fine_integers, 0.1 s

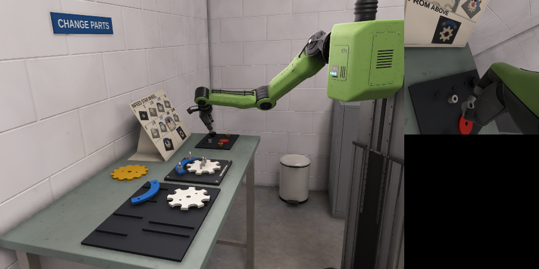R 405 -581 81, -37 5 -93, -2 -100 -4, 4, tips 15 33 124, 16 60 125, 7 44 69, -10 40 61. Base. Camera 805 878 512, -23 -93 -29, -97 25 -5
40456,-58148,8146,-30390,125,5828,411,1541,3275,12410,1563,5961,12519,662,4410,6944,-1010,4032,6110,0,0,0

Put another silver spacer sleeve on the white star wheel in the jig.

42399,-55094,8620,-30059,-2460,6044,0,1628,4490,12056,1750,4831,12145,659,4405,6745,-1011,4083,5912,0,0,0
